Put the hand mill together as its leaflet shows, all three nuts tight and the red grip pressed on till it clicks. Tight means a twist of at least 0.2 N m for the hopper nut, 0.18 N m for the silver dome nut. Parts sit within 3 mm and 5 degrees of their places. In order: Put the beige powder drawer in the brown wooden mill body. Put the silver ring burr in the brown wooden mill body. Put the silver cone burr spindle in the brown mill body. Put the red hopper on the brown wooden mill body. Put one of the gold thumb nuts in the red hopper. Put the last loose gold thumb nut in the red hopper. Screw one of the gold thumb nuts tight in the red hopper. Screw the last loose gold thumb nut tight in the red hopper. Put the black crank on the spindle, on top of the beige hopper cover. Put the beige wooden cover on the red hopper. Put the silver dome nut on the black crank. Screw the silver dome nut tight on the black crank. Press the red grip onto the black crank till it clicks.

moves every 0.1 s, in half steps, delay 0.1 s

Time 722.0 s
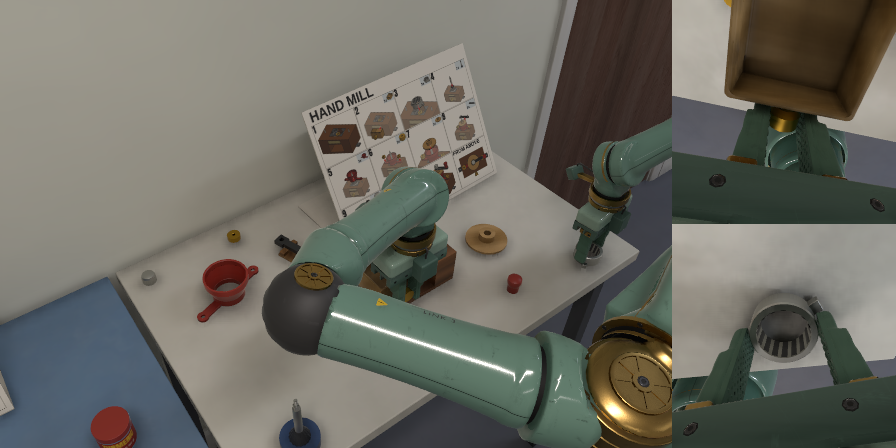C543 R619729471501600500575500566052e684646484 L524699418500600500582500557021e490627355

L544516502493496496500
L571526504490494493500
L588534505488490490500
L596538505486490488500
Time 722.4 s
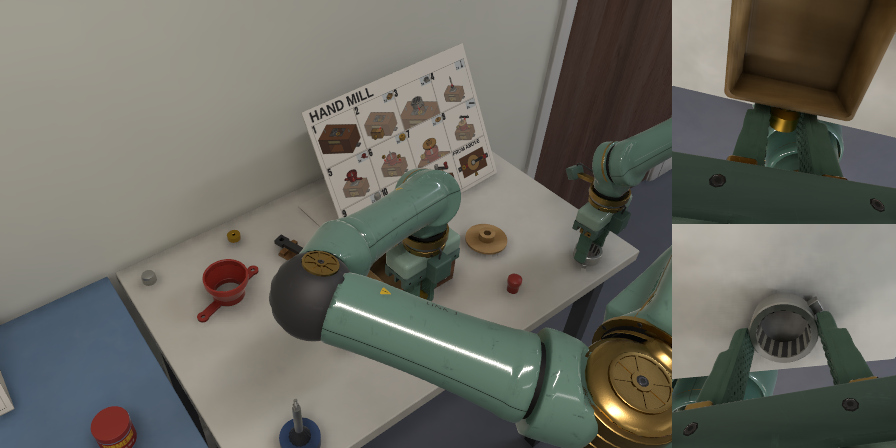C543 R619729471501600500575500566052e684646484 L535703418504600495580500560021e493628365

L596542505486490488500
L582556508489490488500
L562568507489490488500
L529564511492494491500
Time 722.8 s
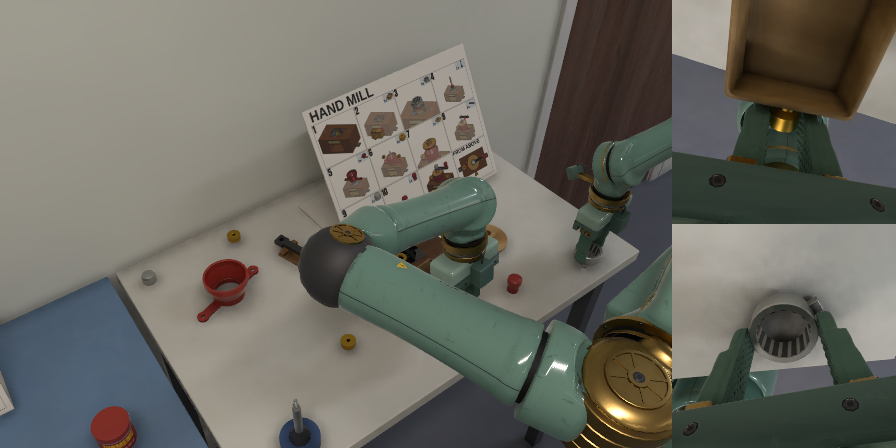C543 R619729471501600500575500566052e684646484 L554714419513598485575500566021e500636378

L504548516497496494500
L490526518500498497500
L488506517
L497488514
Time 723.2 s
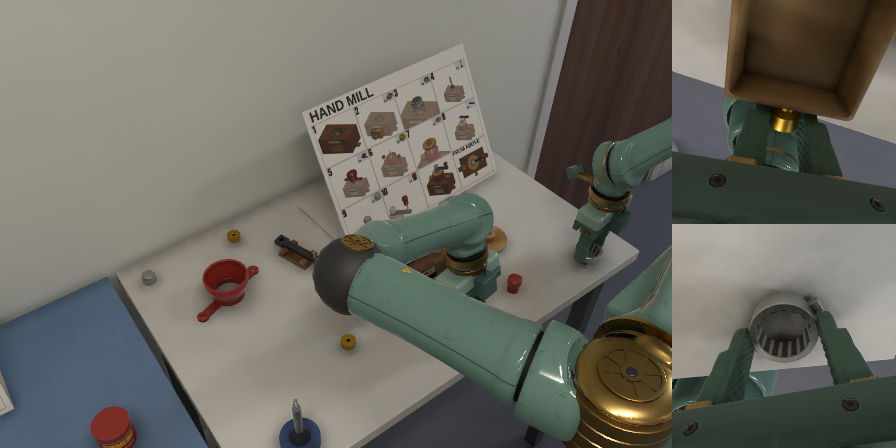C543 R619729471501600500575500566052e684646484 L555722422517597482573500568021e501642380

L504484510503500503500
L496500504510508510500
L480520500519516517500
L472532499526522522500
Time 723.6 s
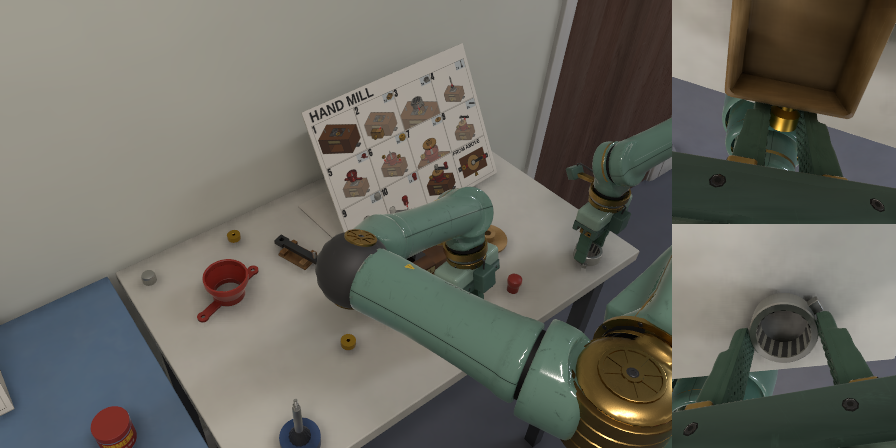C543 R619729471501600500575500566052e684646484 L554722424512598486576500565021e501641380

L470534504526520522500
L476524507518512513500
L483514508
L491506505
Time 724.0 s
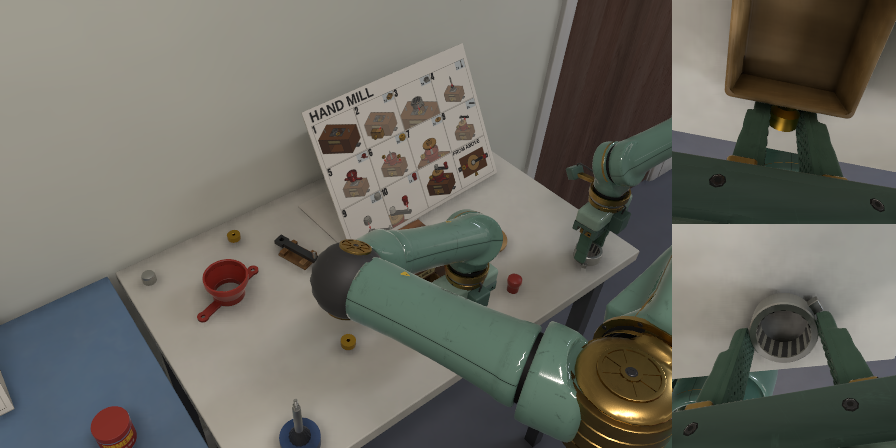C543 R619729471501600500575500566052e684646484 L549728425500600501583499556021e500643378

hold
hold
L488498514
L477498531
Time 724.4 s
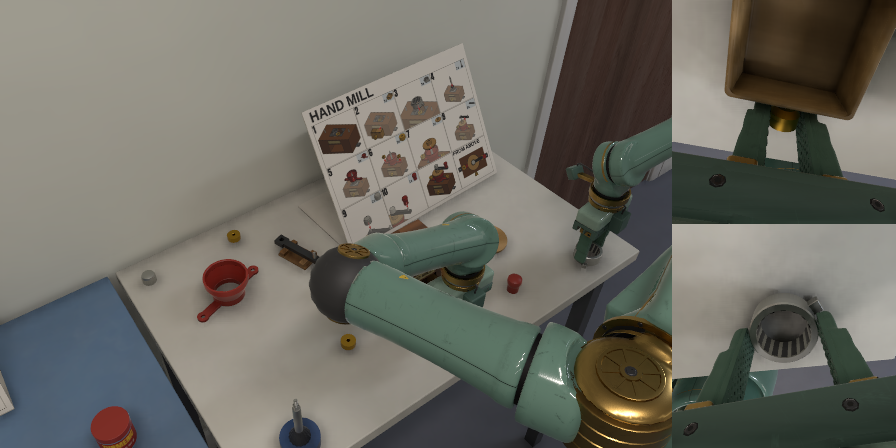C543 R619729471501600500575500566052e684646484 L548728426500600501583499556021e500643378

L463500551
L458500563
L460498557
L469498543
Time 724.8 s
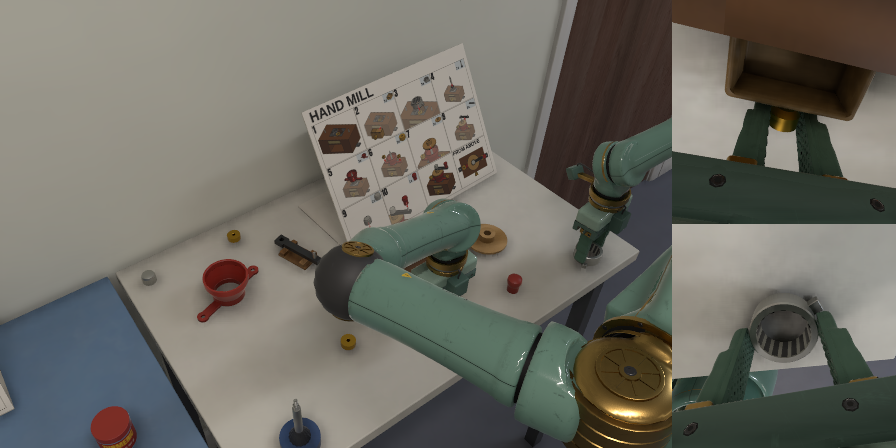C543 R619729471501600500575500566052e684646484 L540728437500600500583500556021e502645381

L480498528
L485498519
hold
L494498506
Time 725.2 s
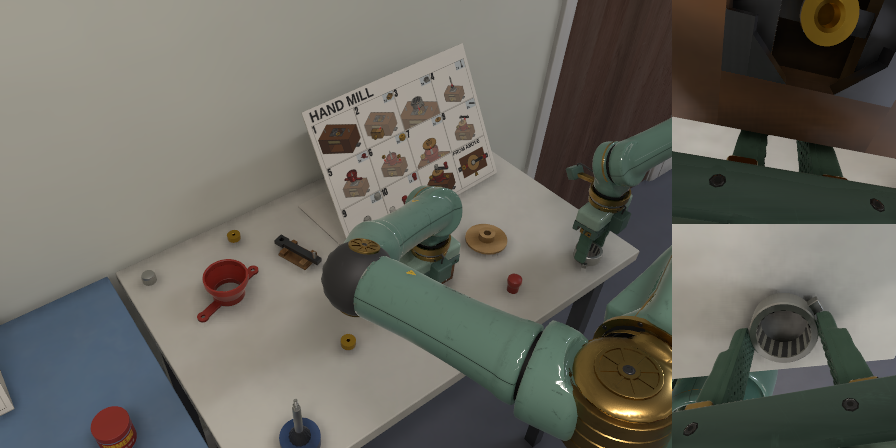C543 R619729471501600500575500566052e684646484 L537728443500600500583500556021e503646382

hold
hold
L496498504501500501517
hold
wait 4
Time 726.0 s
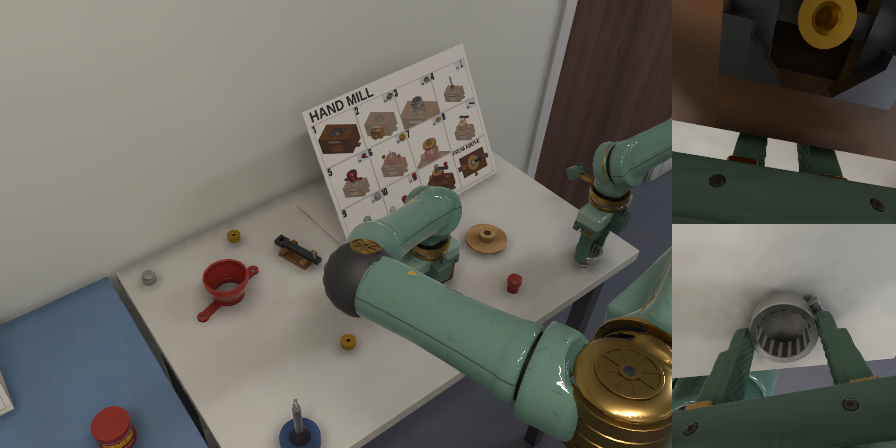C543 R619729471501600500575500566052e684646484 L536728443500600501583500556038e504646383

R500496500 L500496500500500500500
R494480500500502500500 L500478500
R483460497 L500452500
R452452490500506500500 L500422500
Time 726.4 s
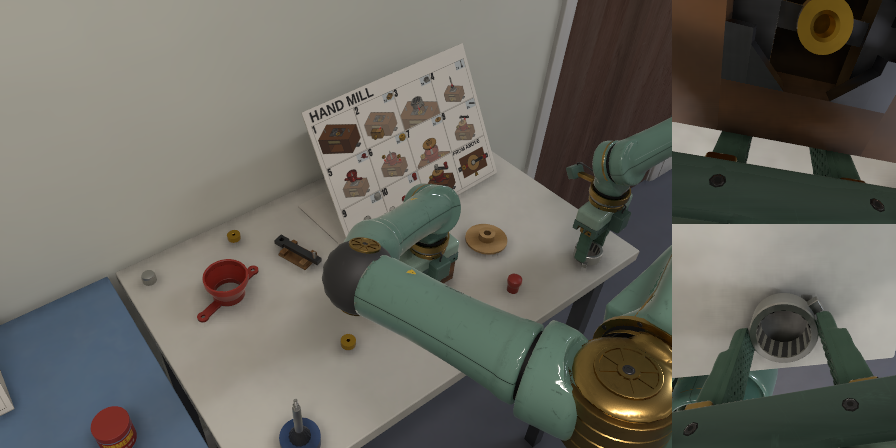C543 R618727471501600500575500566052e684645484 L536727443500600500583500556038e503645383

R420454488500512500500e416474525 L499404499
R401458486500514500500 L486410480
R399458483500514500500 L473426457
R400458482500516500500 L459452434
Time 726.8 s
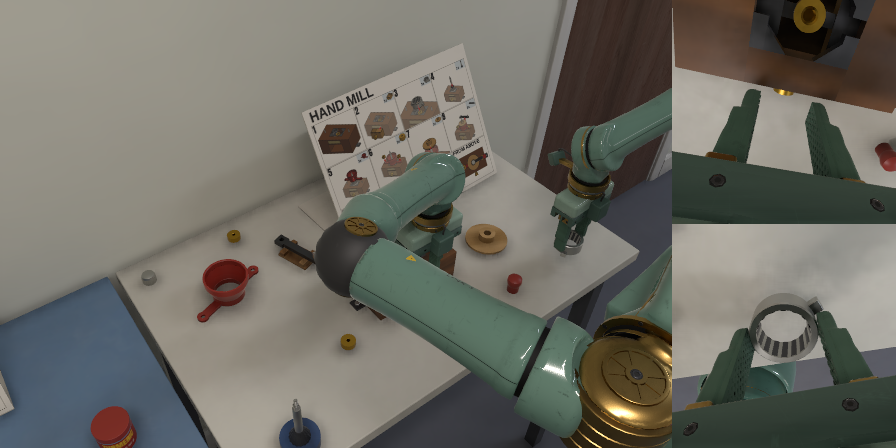C543 R601717469501600500581500559052e664639489 L534708441499600501583500556038e499631377

R399458483501516501500 L448474420499498499500
R399460483501514501500 L441488412
R399460483501514501500 L438490409
R400462485500514500500 L441488410
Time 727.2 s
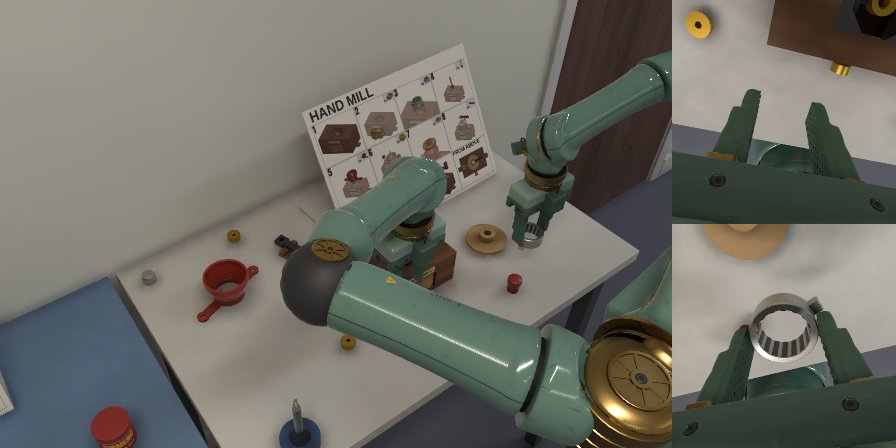C543 R580709465501600500587499550052e642634488 L523703425500600501582500557038e490629358

R399464483499514501500 L443488408
R396472483500514503500 L441488410
R396478483501516501500 L441490410499498499500
R394486485501516501500 L443490411
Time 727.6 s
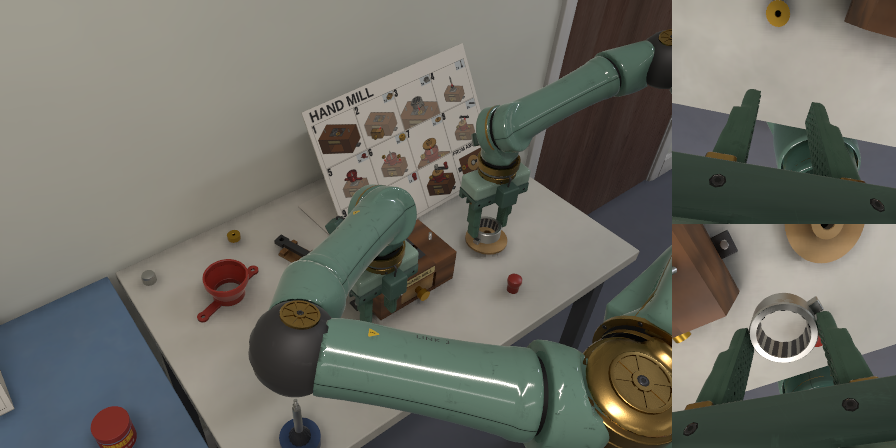C543 R561703463501600499591499541052e627631483 L511700409500600501582500557038e487628341

R393492483501516501500 L443490411
R393496483500514503500 L443490411500500500500
R397498485501514501500 L443492411
R414500488501512501500 L440494411
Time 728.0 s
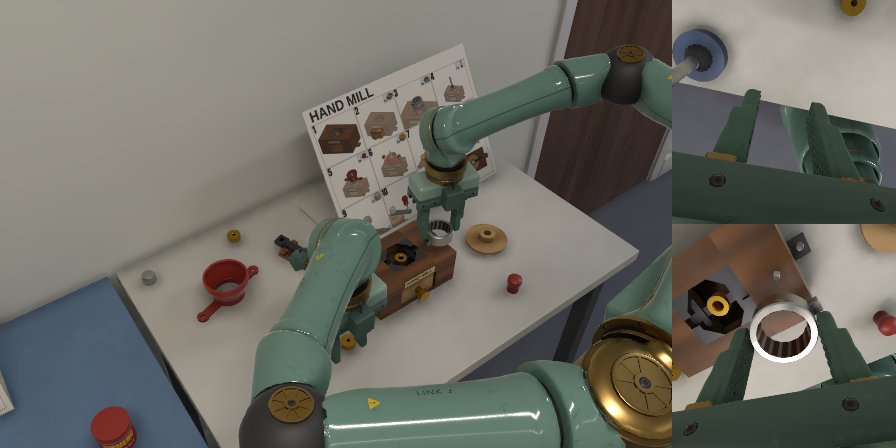C543 R538701459501600499595499531052e607632472 L498698391500600501582499558038e487631319

R438500493503510503500 L443496414
R468500498 L455502430
L470504451
L485504473
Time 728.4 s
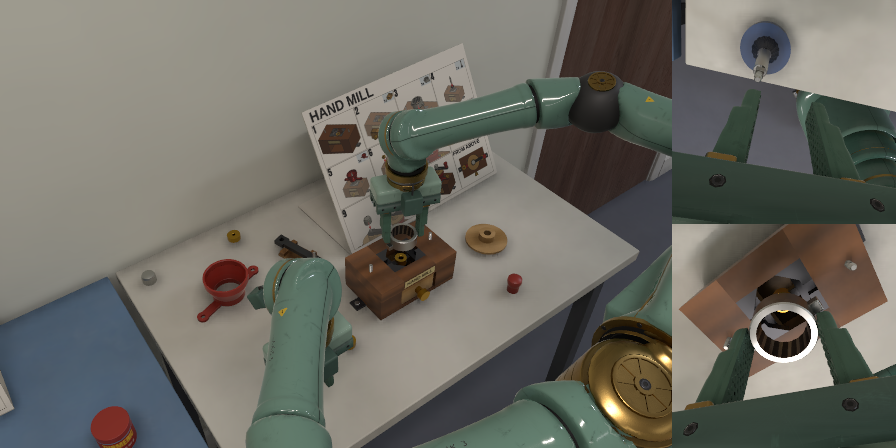C543 R524701457501600500597499524052e596635460 L486698374500600501582499558038e494635299

hold
hold
L500500500500498500500
hold
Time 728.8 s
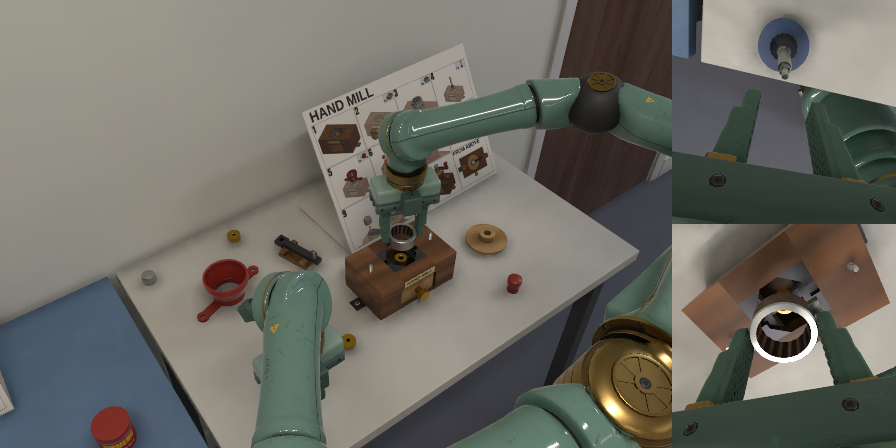C543 R524701457500600500597500524052e596635460 L484698371500600501582500558038e494636298

L501498499
hold
R503496500
hold
hold
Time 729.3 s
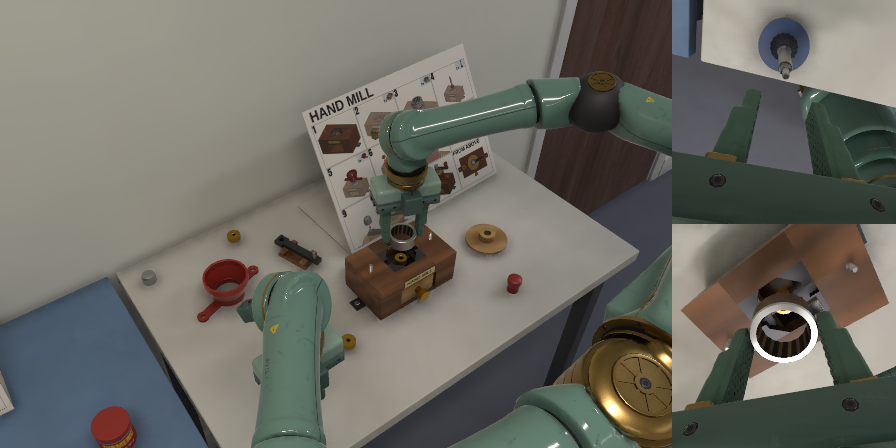C543 R525701457500600500597500524052e596635461 L484698371500600501581500559038e494636298

R501498499
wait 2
R501514499500502500500 L496508504
R501528499 L490518510
R501538499 L481534515
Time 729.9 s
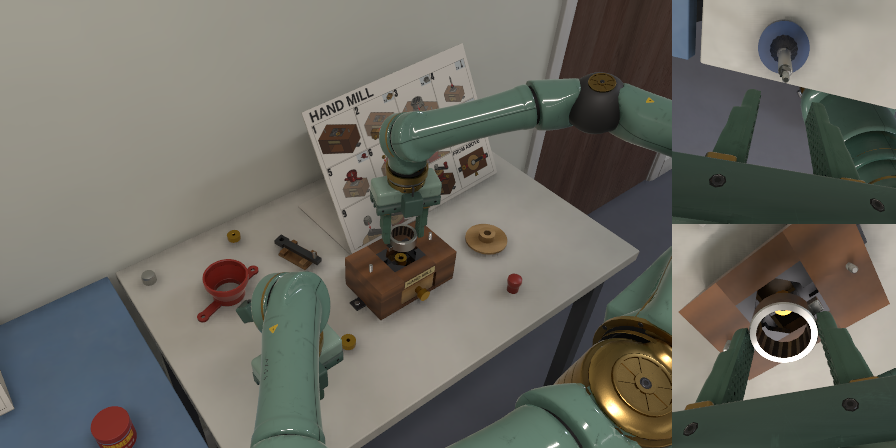C543 R525704457501600500597499523052e596637460 L483700372500600501581500558038e493636299

R500536500 L480546517
R500528500 L486556511
R501520499 L496558504
R501516499 L500546500
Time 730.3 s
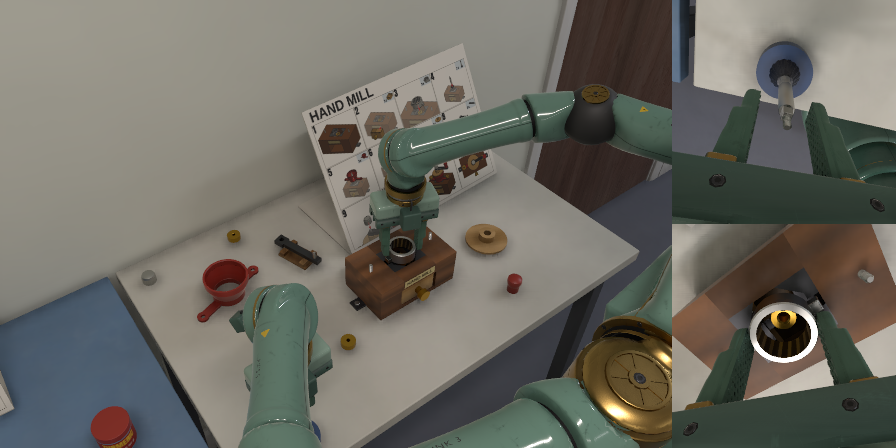C543 R525710457501600500597499523052e595640460 L480710375500600501581499558038e492637303

R501516499 L501530499
L501516499
R501502499 L501506499499500501500
hold
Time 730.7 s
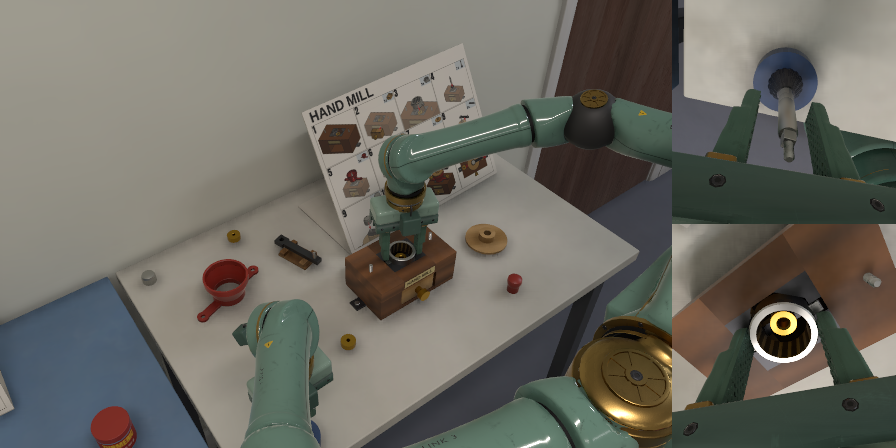C543 R525713457500600500597500523052e595642459 L481716375500600501581499558038e491639305

L500498500500500500462
hold
hold
hold
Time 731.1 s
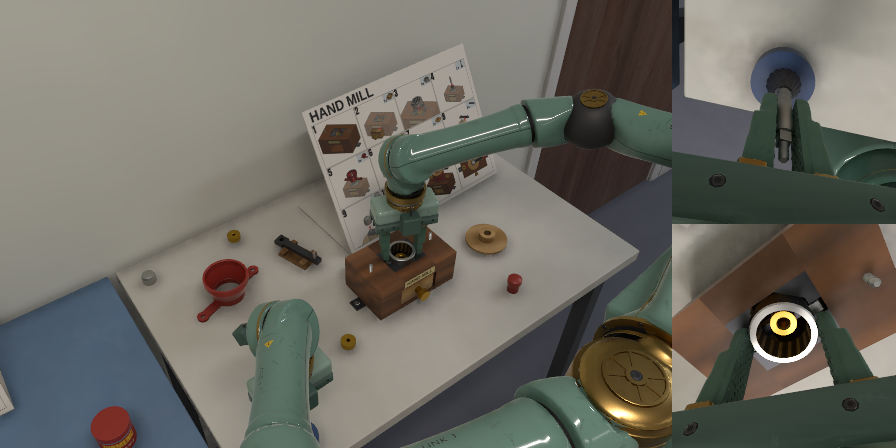C543 R525713457500600500597500523052e595642459 L480716375500600500581500558012e491639305

hold
hold
R501502499499500501514
hold
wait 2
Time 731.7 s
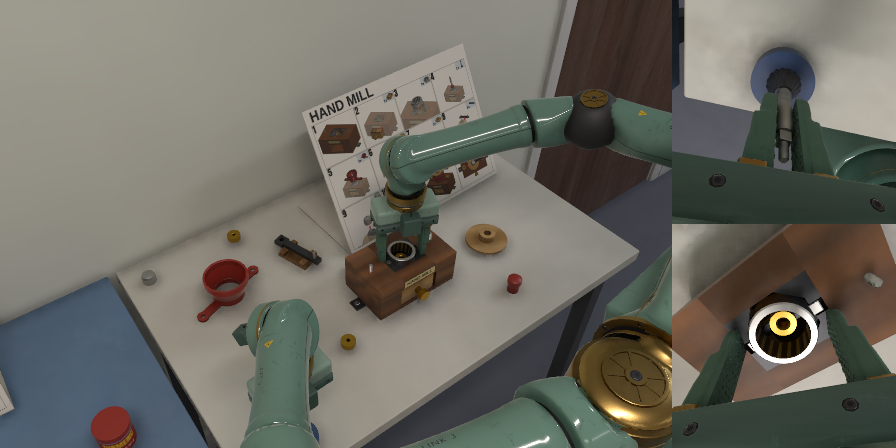C543 R525713457500600500597500523066e596642460 L480716375500600500581500558012e491639305

R501486501 L501486499e500490500
R503466503 L503464500
R524452510 L512448519
R560454523 L527444549500498500500
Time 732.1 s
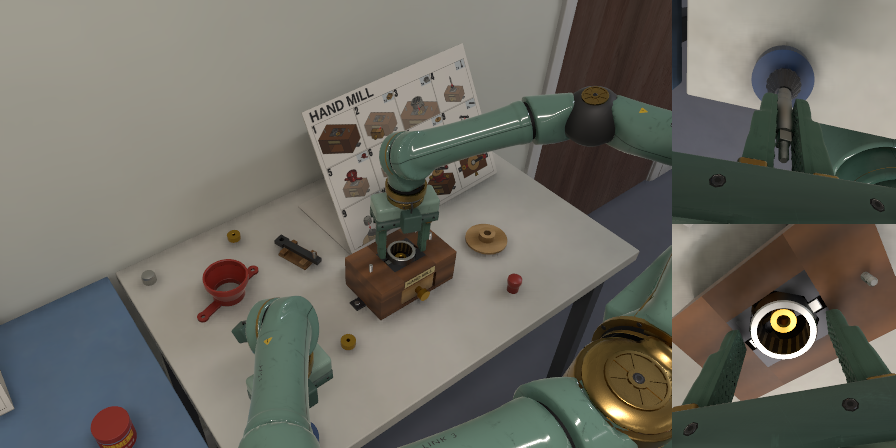C543 R525709458500600500597500523066e598639462 L481711375500600501581500558012e491636305

R588466537 L542448576
R601478545 L549458589500496500500
R605484543500500497500 L552468592500496500500
R605486543 L552470592500496500500
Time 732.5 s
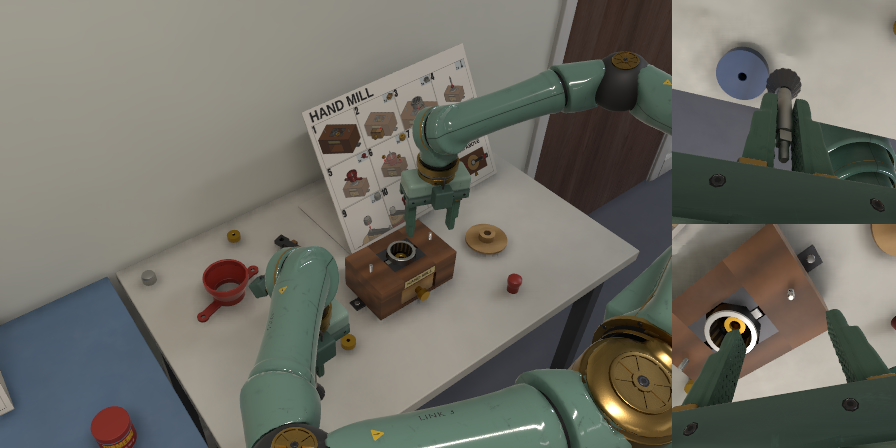C543 R543703465499600500597501523066e616632478 L489702391500600500580500560012e487632321

R605488543 L552468592e495466596
R606488545 L552468595501496501500
R606488545 L550468593501496501500
R605486543 L552468592500496500500
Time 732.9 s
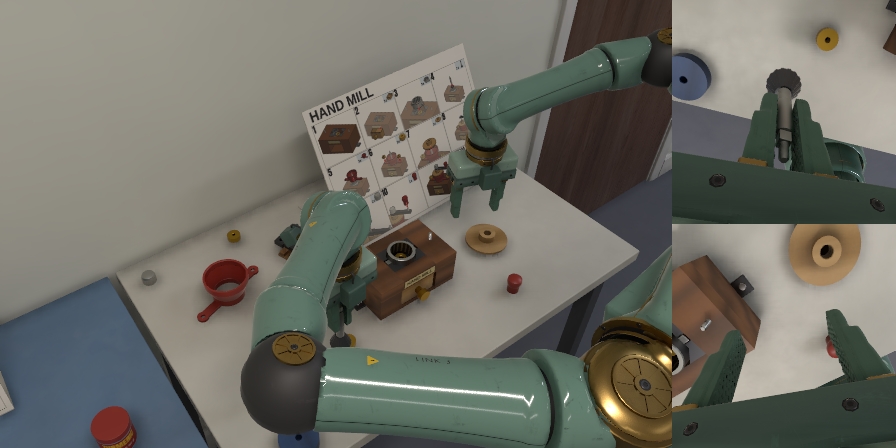C543 R564700474500600500597500523066e637629487 L500696410499600500578500562012e487625342

R594488538 L552472592
R576490530 L552474595503496500500
R549494520 L552480595503496500500
L552484595
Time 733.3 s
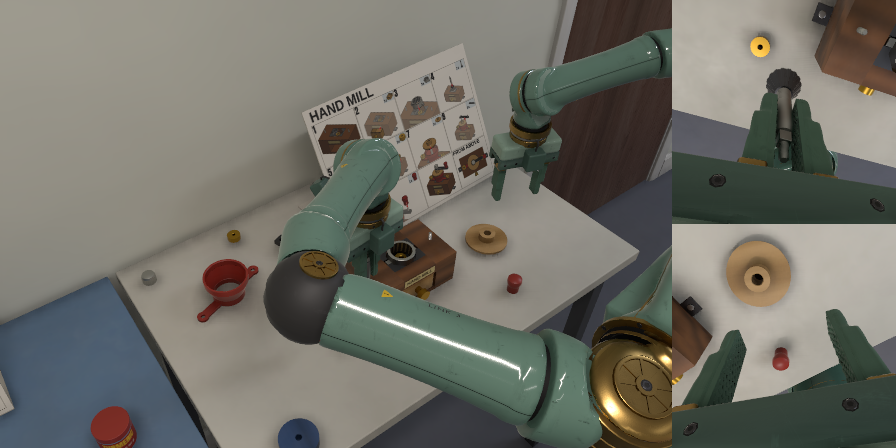C543 R581698481500600500597500523066e651628489 L510691427500600500577500564012e491622357

R506500500 L552490595501496501500
L553492596
L546494586503496500500
L535494566
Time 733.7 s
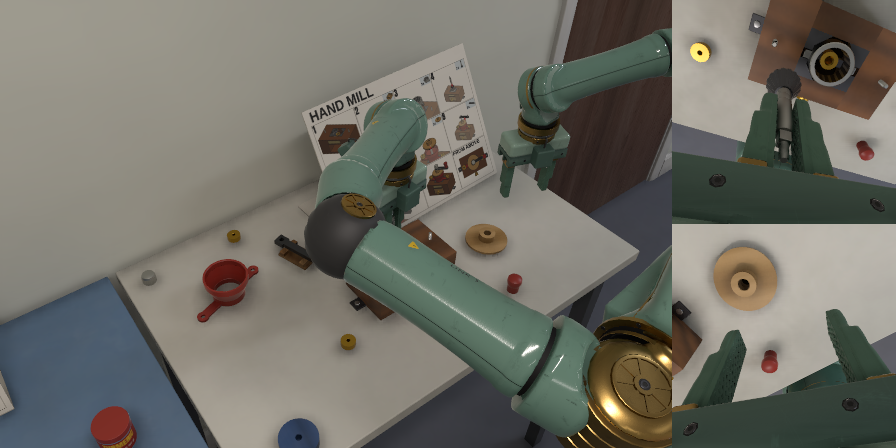C543 R583698482501600500597500523066e654628489 L523689450500600500575500566012e504621382

L522496540
L510498516
hold
L499498499
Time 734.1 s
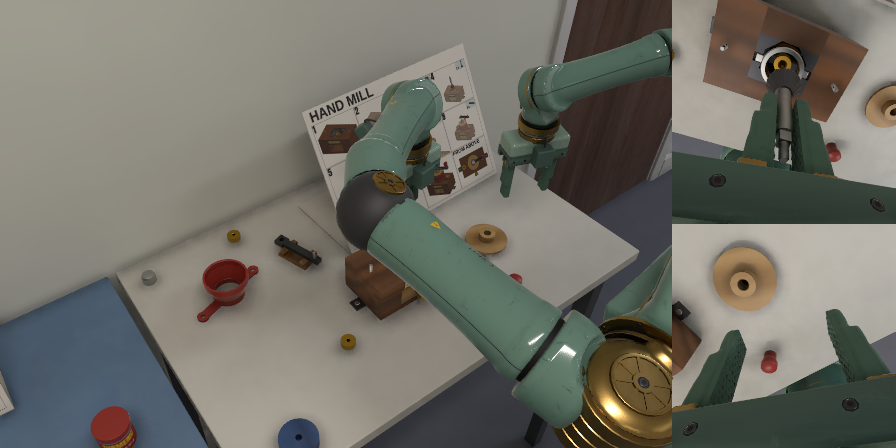C543 R583698482501600500597499523066e654628489 L527689457500600501574500567012e508622386

hold
L499506499
L497518497
L496528498
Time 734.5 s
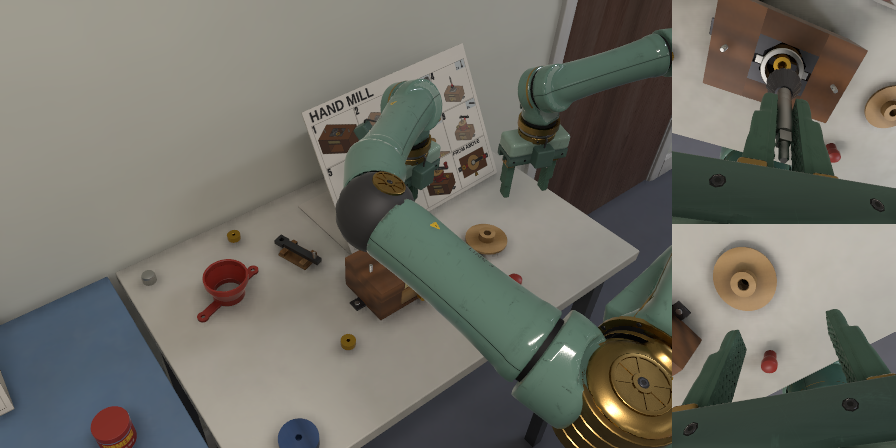C543 R583698482501600500597499523066e654628489 L527690457500600501574500567012e508623386

L497530500
L500530500
L500528497
L500526497
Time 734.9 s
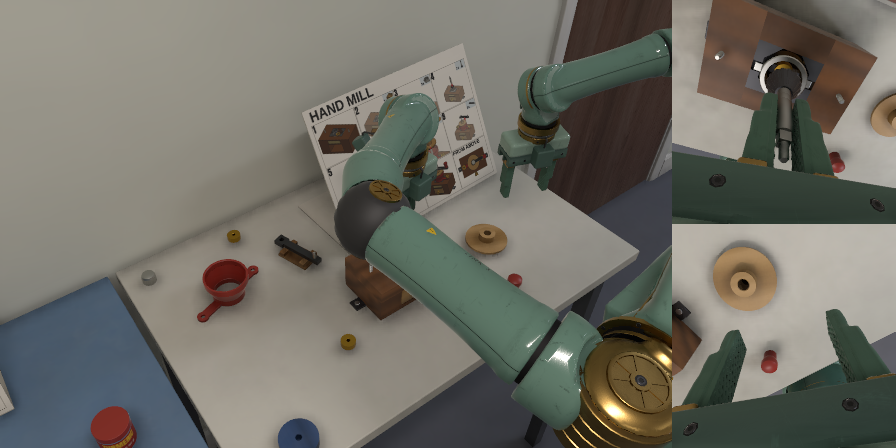C543 R583698482501600500597499523066e654628489 L526697457500600501574499567012e508627387

L499528499
L500528500
L500526500499500501500
L499522499
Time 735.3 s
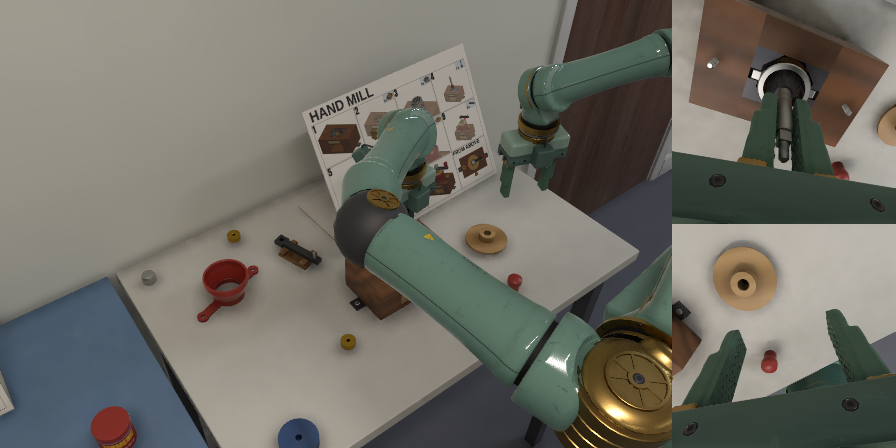C543 R583698482501600500597500523066e654628489 L526703457500600501574499567012e508631388

hold
hold
hold
L499502499500500500514
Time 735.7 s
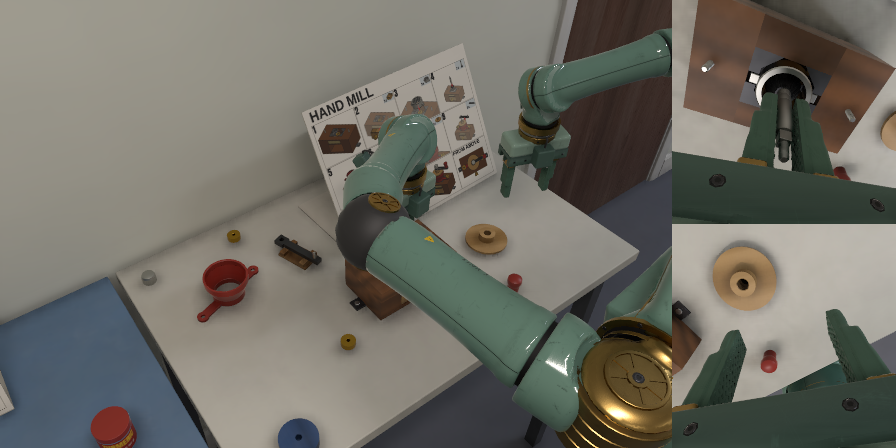C543 R583698482501600500597500523066e654628489 L526704457500600500574500567012e508632388

hold
hold
hold
L501496499
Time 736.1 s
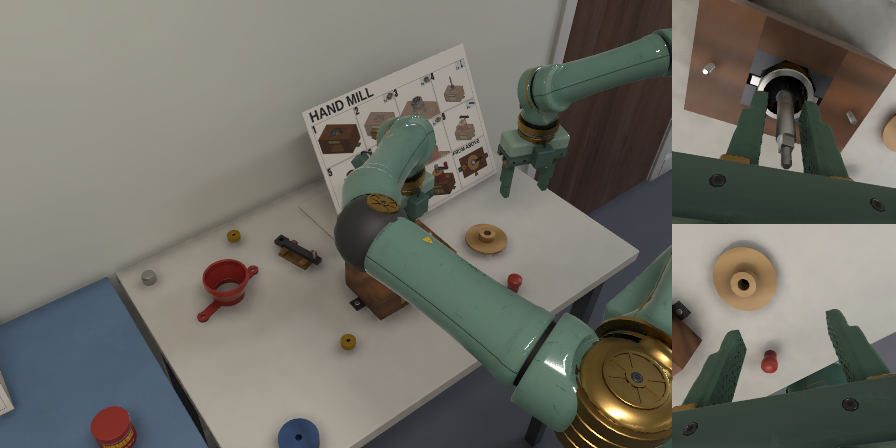C543 R583698482501600500597499523066e654628489 L526705457500600500574500567026e508632388

L501476499
L501450499
L503418500
L501400499
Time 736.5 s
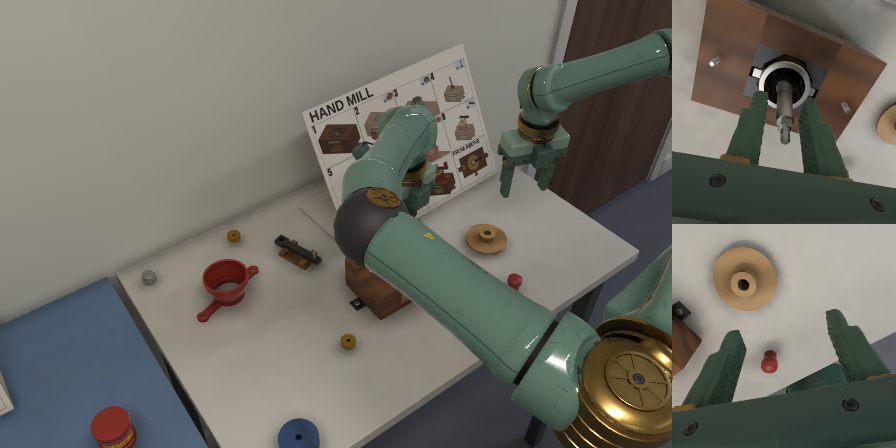C543 R583698482501600500597499523066e654628489 L526698457500600500574500567026e508629387

L501410499
L501434499
L500464500
hold
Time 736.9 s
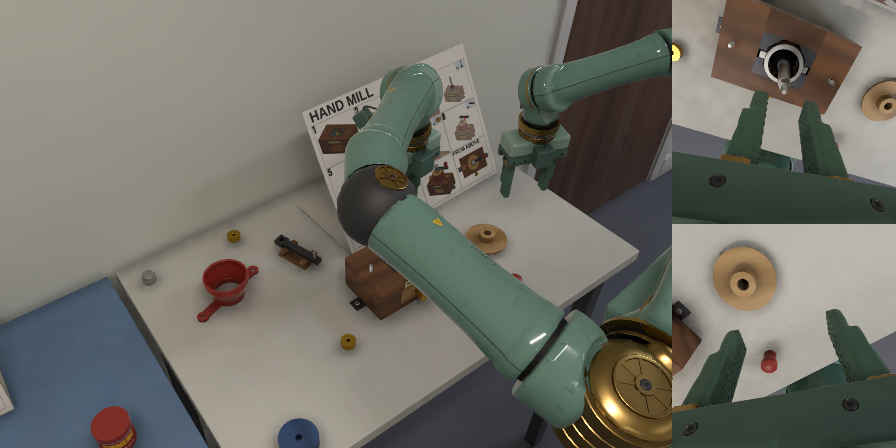C543 R583698482501600500597499523066e654628489 L526681457500600501574500567026e509619386

L501498499
hold
hold
B502504498
B505510493
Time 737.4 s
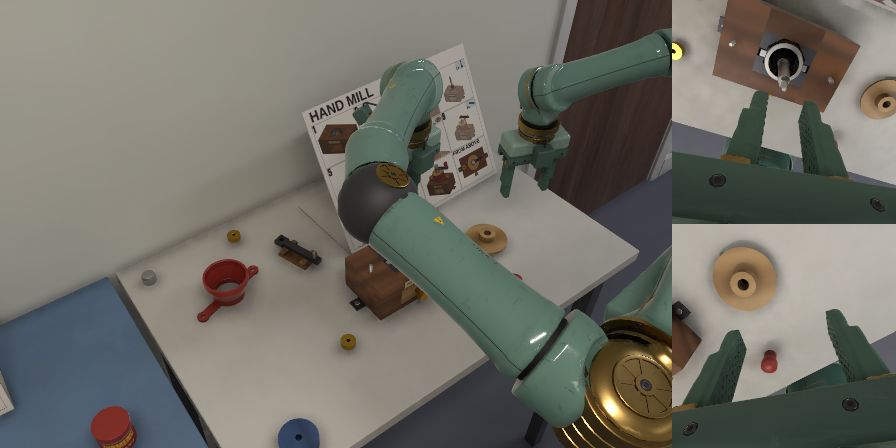C543 R583698482500600500597500523066e653628489 L526681457500600500574500567026e508619386

B509517488
B513524484
B517530480
B520534476
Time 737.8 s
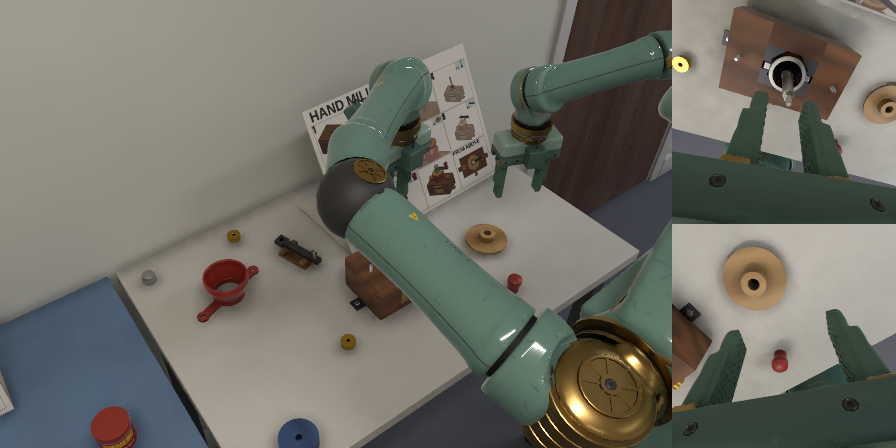C543 R578698482500600500598500519066e649628485 L520681459500600500577500564026e499619389

B521538474
B522541473
B524542472
B524541472
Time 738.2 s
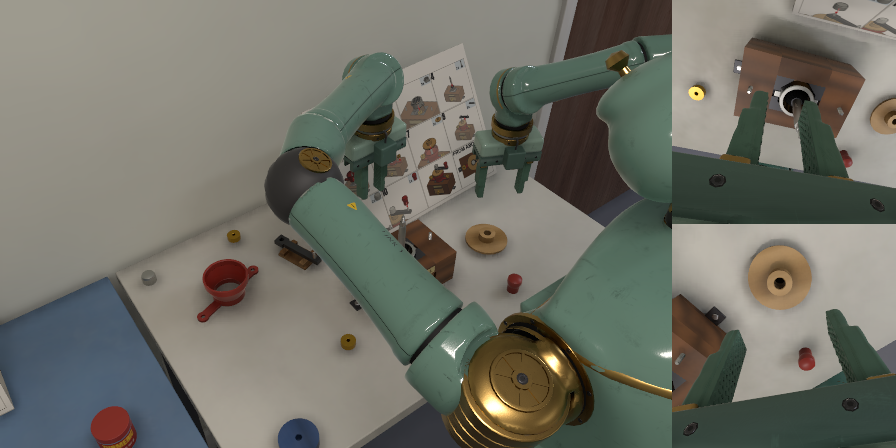C543 R569697481500600500599500511066e640628479 L509681464500600500582500557026e483619395

B522540473
B520537475
B518533477
B516527481
